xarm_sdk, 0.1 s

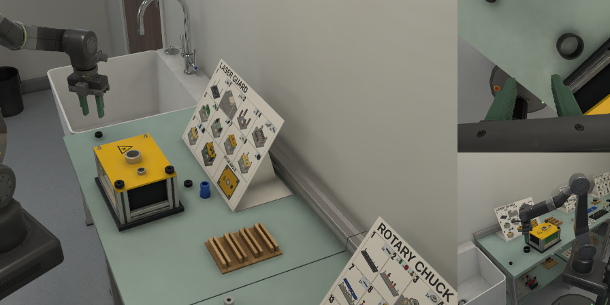R 459 93 1056, 0 -1 -100, 44 -90 1, 42. Base. Camera -313 -1235 1923, 59 58 -57, 69 -72 -1
arm.set_servo_cartesian([458.8, 93.5, 1055.9, 179.7, 0.1, 25.9])
arm.set_gripper_position(321)
base.move(0.0, 0.0, 0.0)

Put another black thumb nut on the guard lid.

arm.set_servo_cartesian([476.1, 121.0, 1047.4, 180.2, 0.1, 40.4])
base.move(0.0, -0.2, 0.0)
